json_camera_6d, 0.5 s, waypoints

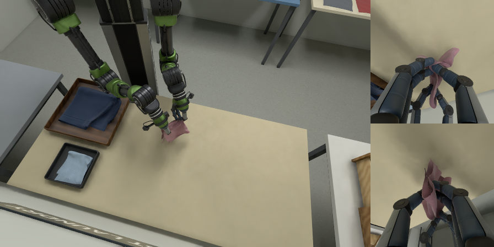R -98 29 960, 13 41 91, -59 -71 40, 0, tips 0 -9 146, 12 5 148, -12 6 148. L -33 -31 988, -10 56 82, 64 67 -37, 0, tips 0 8 144, 12 -4 146, -12 -3 145. Base. Camera 1016, 3 -47 -88
{"right": {"position": [-0.098, 0.029, 0.960], "rotation": [-0.801, 0.581, -0.147, -0.585, -0.706, 0.399], "gripper": 0.000, "thumb": [0.000, -0.009, 0.146], "index": [0.012, 0.005, 0.148], "middle": [-0.012, 0.006, 0.148]}, "left": {"position": [-0.033, -0.031, 0.988], "rotation": [0.759, -0.491, 0.426, 0.642, 0.671, -0.371], "gripper": 0.000, "thumb": [0.000, 0.008, 0.144], "index": [0.012, -0.004, 0.146], "middle": [-0.012, -0.003, 0.145]}, "base": [0.000, 0.000, 0.000]}

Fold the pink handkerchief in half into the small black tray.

{"right": {"position": [-0.116, 0.024, 0.934], "rotation": [-0.825, 0.550, -0.128, -0.548, -0.725, 0.417], "gripper": 0.000, "thumb": [0.000, 0.022, 0.127], "index": [0.012, -0.019, 0.134], "middle": [-0.012, -0.020, 0.134]}, "left": {"position": [-0.046, -0.033, 0.961], "rotation": [0.786, -0.464, 0.409, 0.611, 0.685, -0.396], "gripper": 0.000, "thumb": [0.000, -0.015, 0.130], "index": [0.012, 0.016, 0.135], "middle": [-0.012, 0.016, 0.134]}, "base": [0.000, 0.000, 0.000]}
